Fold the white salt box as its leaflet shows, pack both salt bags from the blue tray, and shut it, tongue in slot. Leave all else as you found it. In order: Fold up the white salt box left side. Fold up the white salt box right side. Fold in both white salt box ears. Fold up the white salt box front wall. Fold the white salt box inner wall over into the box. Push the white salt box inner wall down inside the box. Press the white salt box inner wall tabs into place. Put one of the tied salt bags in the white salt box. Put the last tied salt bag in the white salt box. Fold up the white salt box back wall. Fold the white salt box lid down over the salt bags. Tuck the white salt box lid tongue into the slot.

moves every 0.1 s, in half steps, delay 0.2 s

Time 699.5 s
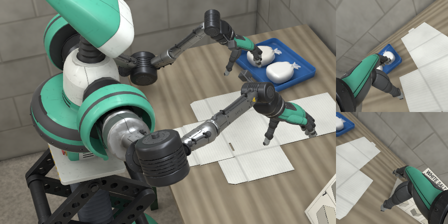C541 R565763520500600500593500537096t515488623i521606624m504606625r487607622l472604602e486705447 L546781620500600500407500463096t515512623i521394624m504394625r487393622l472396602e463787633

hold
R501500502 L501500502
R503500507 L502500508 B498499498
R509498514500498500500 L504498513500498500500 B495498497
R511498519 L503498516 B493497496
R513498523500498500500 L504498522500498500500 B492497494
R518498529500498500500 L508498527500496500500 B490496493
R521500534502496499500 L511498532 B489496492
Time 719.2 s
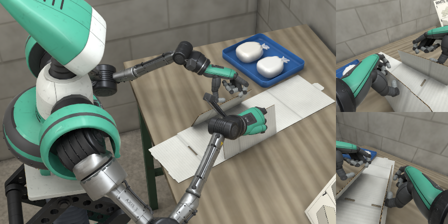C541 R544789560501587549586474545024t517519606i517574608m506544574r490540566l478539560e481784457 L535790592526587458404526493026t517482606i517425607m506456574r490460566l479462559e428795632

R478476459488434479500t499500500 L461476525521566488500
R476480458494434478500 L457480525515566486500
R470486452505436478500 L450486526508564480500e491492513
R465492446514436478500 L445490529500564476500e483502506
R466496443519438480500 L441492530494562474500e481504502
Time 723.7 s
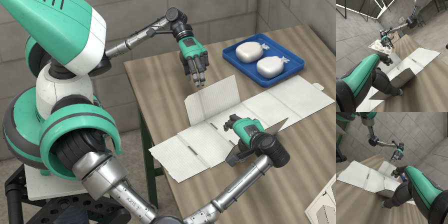C541 R533780533483590541466455583082t515497624i524593625m506595625r490540566l478539560e487775453 L505780605516590460465543583083t515502624i523405626m506404625r490460566l478461559e419787647

R508518516496488497500t500513500i500490500m500488500 L490516480505488502500t500487500i500511500m500512500
R498522510t500511500i500494500m500489500 L500524487t500489500i501512500m500512500
R493526508t500510500i500495500m500489500 L504528489500498500500t500490500i500511500m500512500
R492526511t500509500i500493500m500495500 L504526489t500491500i500506500m500506500
R492526511t500510500i500488500m500495500 L504526489t500491500i500506500m500505500
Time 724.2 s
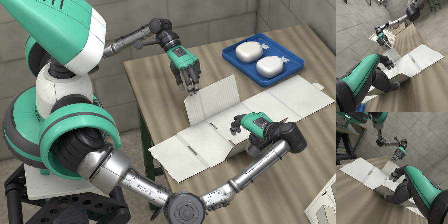C541 R538784538478591534450459577043t515517624i523576625m506575625r490540566l478539560e495772466 L500784598519593469450536578044t515483624i524424626m506424625r490460566l478461559e410788647

R494524510t500510500i500488500m500493500 L505524491t500490500i500508500m500507500
R496518506t500510500i500489500m500489500 L504516494t500489500i500512500m500512500
R497510504t500503500i500494500m500495500 L500508496t500496499i500503499m500503499
Rt500504500i500494500m500495500 Lt501482494i499510497m499509497r500499498l501499498
Rt500504500i500494500m500495500 L499500498t500497500i500505500m500504500r500499500l501500500
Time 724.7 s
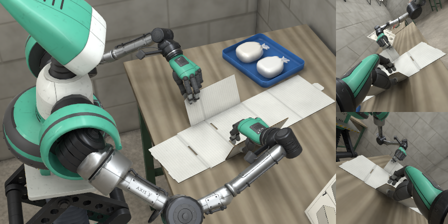C541 R536790540478591534450459577015t515532625i524561626m506563625r490540566l478539560e493775466 L501791595520593469449537578016t515468625i524438626m506437625r490460566l478461559e408790645

Ri500494500 Li500502501m500503501r500500501
Rt500505500i500495500m500495500 Lt499509502i500496501m500502501l500500501
Rt500505500m500495500 Lm500504501
Rt499500500i500498499m500495500 Lt500504500m500504500
Rt501516494i497489496m500494497r500500499l501500499 Lm500505500
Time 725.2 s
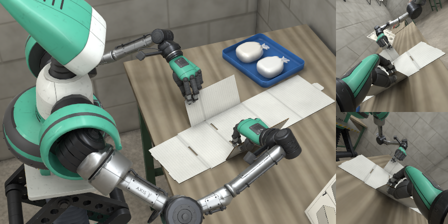C541 R536791541478591534451459577002t515537625i524553626m506555625r490540566l478539560e493775466 L501791595520593469449537578006t515464624i523443625m506443625r490460566l479461559e408790645

Rt504532484i495483492m499489492r500500497l501500497 Lt502482495i499509497m500506496r500500498l500500499
Rt507544474i494480490m499484489 Lt500497500i500503500m500502500r499500500l500500501
Rt507542475r500500497l501500497 Lt500503501i500503501m500499501
Rr500500497 Li501501501m500499500r500500501l500500501
Ri494480489l501500498 Li500505500m500499500
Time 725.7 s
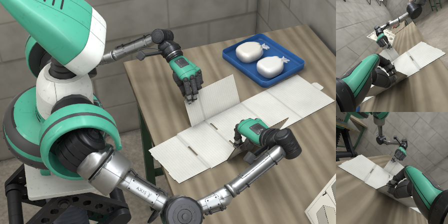C541 R536791541478591534451459577000t515538625i524549625m505551624r490540564l479539557e493775466 L501791595520593469449537578001t516462623i523445624m506448625r490460565l479461559e408790645

Ri493479489r500500497l500500498 Lt501489497i499505498m500505498r500500499l500500499
Lt503473489i497511494m499513493r500500497l501500497
Rr500501497l500500498 Lt500499500i500501500m500501500r501500500l501500500
Lt501486495i499508498m498507496r500500499l500500499
Ri493479489r500501498l500501498 Lt503471486i497515493m496514491r500499498l500499498
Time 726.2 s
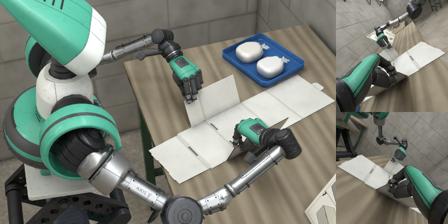C541 R536791541478591534451459577000t515540624i524550626m505552624r490540560l479540554e493775466 L501791595520593469449537578000t516462623i523449624m508449625r490460565l479461559e408790645

Lt505462478i495519490m497518488r500500497l501500497
Lr500500497l501499498
Rm500484490r500501499l500501499 Lt505462478m497518489r500500497l500500498
Lr500500497l500500498
Lt505463479i495519490r500500497l500500498
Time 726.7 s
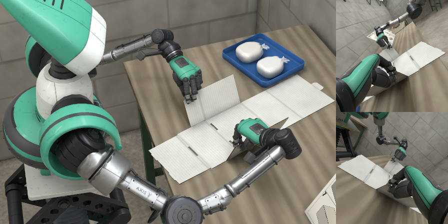C541 R536791541478591534451459577000t515540624i524551626m505552624r490541557l478541552e493775466 L501791595520593469449537578000t516462623i524450624m507450624r490460562l479460556e408790645

Rr499502499 Le493478523
Lr500499498l500499498e488454545
L498500501500500500500e488442550
Le490442545
Lr499499499l500499499e493442541
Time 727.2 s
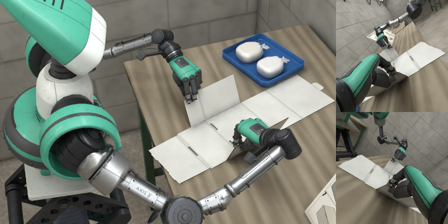C541 R536791541478591534451459577000t515540624i524551626m505552624r490543556l478541551e493775466 L501791595519593469449537578000t515462623i523450625m506450624r491459558l479460553e407785650

Le495442536
Le497444530
R499498503498506501500 L501498502496494502500r500499499e495456522
R498498505496516506500 L502496499493484503500
R497496508493530512500 L505496496488468508500
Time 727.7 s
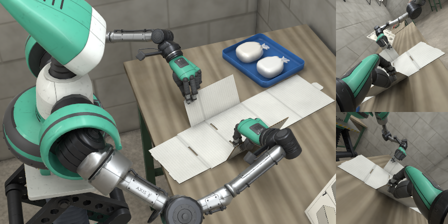C541 R536791541478591534451459577000t515540624i524551626m505552624r489543556l478542551e493775466 L501791595519593469449537578000t515462623i523450625m506450624r490458557l478458552e405770660

R495494513490546520500 L507496497485452514500
R496492515489558523500e471506454 L510496493482442518500
R498490519488564526500 L514496491481438520500
R501490520486566527500 L516494492480436523500i496517491m498520487
R505492520486566527500 L518492496478434524500
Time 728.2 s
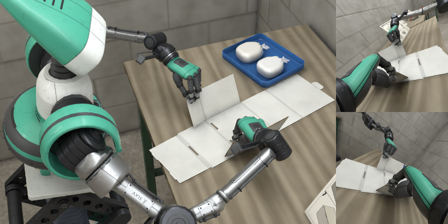C541 R535790544477591535485461591000t514540624i523550626m505553625r489543556l478542551e488777459 L503790594522591465423538551000t514462623i522451624m506449625r490458556l478458551e401763663

R510492520487566528500 L521492501479432526500
R511492519487566528500 L522492505481432525500
R512494516486566527500t509539476m499481488 L523494507482430522500
R513496514489568523500 L521496508484430521500
R515498513492570520500 L520498510486430518500
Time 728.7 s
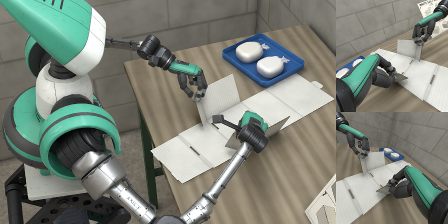C541 R537787549476590537549478584000t513540624i523550625m506554625r489543556l478542551e485775451 L508788593524589462403522490000t514462623i523452624m506449625r490458556l478458551e406774658

R516500510494572516500 L519500511489428514500
R516502510493572514500 L518502514493428512500
R518502509491570513500 L515502513494428516500
R519502507489560510500 L511502510496440515500
R513502505490542507500 L508504507497460512500t508463479m498522485
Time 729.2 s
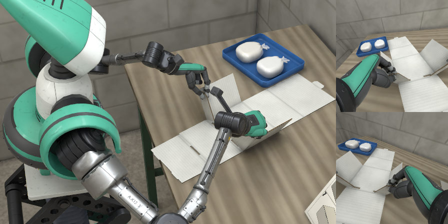C541 R542787552487589543593496537000t513541624i523550625m506555625r489543556l478541551e486774452 L514788596536588469428505430000t514462623i523451624m506449625r490458556l478458551e423787645

R508502503492528506500 L505504506499474512500
R507504501492524506500 L506500495498480510500e546448527
R507504501492524506500t510537477m498478486 L504504500498478510500e552390575
R507504501492524506500 L502506514496474511500e543388566
R510506502491530509500 L503508516494468516500e545390543
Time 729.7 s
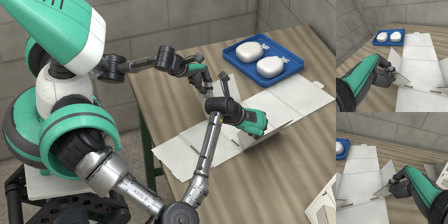C541 R545787553496592540600504499000t513541623i523550625m506555626r489543556l478541551e491776461 L516788598536591479458496409000t514461623i523451624m506449625r490458556l478458551e438786638

R513508500486538513500 L504508513493460519500e550384525
R515508499485542514500 L505510515493458519500e545398510
R511508499487534511500 L504508513494466516500e532432498
R506506499492522506500 L503506507496478511500e520458495
R498504501500494500500 L500504496500506500500t509464480m497523484e499468507
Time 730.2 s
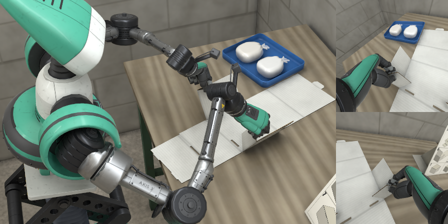C541 R548788553499595532594512468000t513541623i523550625m507555626r489543556l478541551e496774473 L517789602530594486490489401000t514461623i523451624m506449625r490458556l478458551e450755649

R489502501508466489500 L498500486506534488500e479478521
R480500501515446484500 L492498479508554480500e462490532
R476498500516436481500t510536478 L491498476509564478500e449494538
R473498500516432481500 L490498474510570480500e441498539
R474498497512428483500 L490498474510572484500e436504537
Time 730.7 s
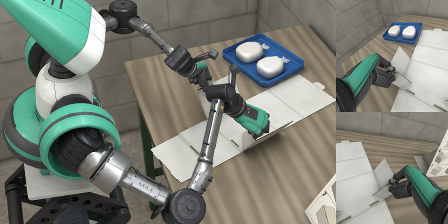C541 R547788554498594535598509481000t514542623i524551626m506555625r489543556l478541551e494775468 L516789601533593484477492403000t514461623i523451625m507448626r490458556l478458551e447747653

R476500496507428486500 L489500477510572489500e432500535
R479500497505428487500 L489500477511572490500t509464480m497524483e432492530
R480502496501430488500 L488500479513570494500
R482502495498436487500 L487500482512566497500
R486502498500450491500 L489500487508552498500
